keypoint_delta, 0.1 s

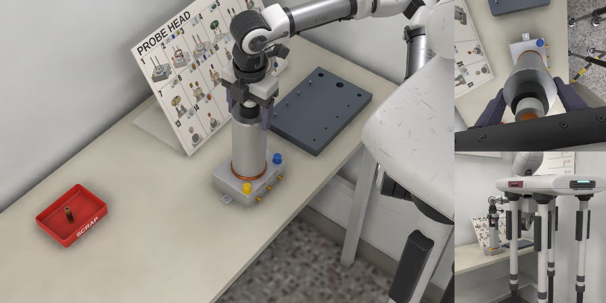R 33 1041 1003, 0 100 0, 80 0 -60, 76. Base. Camera 1258, -1 76 65, 100 1 0

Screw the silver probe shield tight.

R500499500504500526496500474 B500500500
